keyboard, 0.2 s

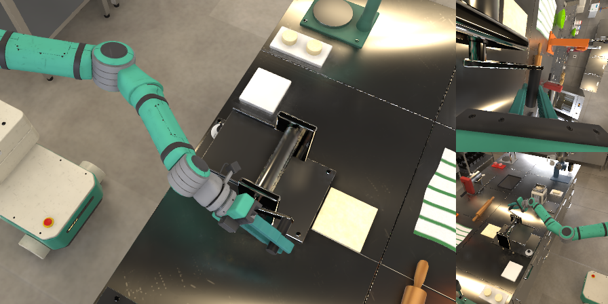R 124 1010 299, 76 49 -42, 43 -87 -23, 26. Camera 1188, 0 88 47, 100 0 0

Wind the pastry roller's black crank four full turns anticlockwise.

> a4 r8 w1 x8
